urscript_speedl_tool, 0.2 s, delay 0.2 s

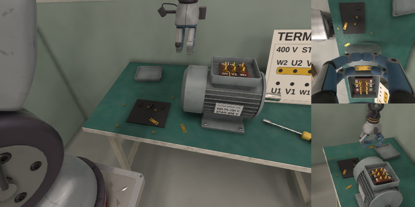R 85 259 541, -1 100 0, 25 0 97, 0, tips 18 -9 130, 18 3 130, -18 25 130, -18 -26 130. Base. Camera 535, -5 68 73, 100 7 0

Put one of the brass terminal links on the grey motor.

speedl(in_tool([-0.055, -0.001, 0.014, -0.01, -0.01, 0.00]), a=5)
rq_move(254)
set_thumb([0.000, 0.000, 0.000])
set_index([0.000, 0.000, 0.000])
set_middle([0.000, 0.000, 0.000])
set_ring([0.000, 0.000, 0.000])
set_base([0.000, 0.000, 0.00])
